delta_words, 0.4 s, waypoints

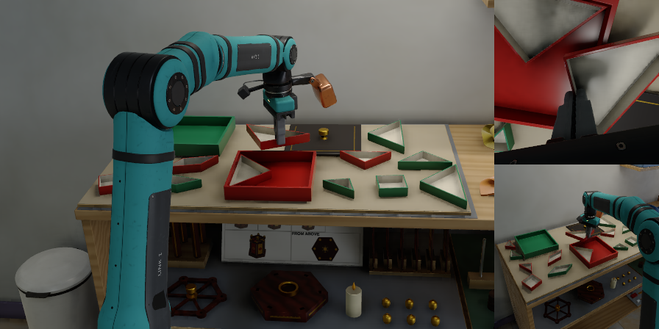R 41 664 1516, 0 100 0, -27 0 96, 2. Camera 1556, -3 43 90, 100 6 0

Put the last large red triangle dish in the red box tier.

R right 14 down 2 near 30 ccw 17 close 2
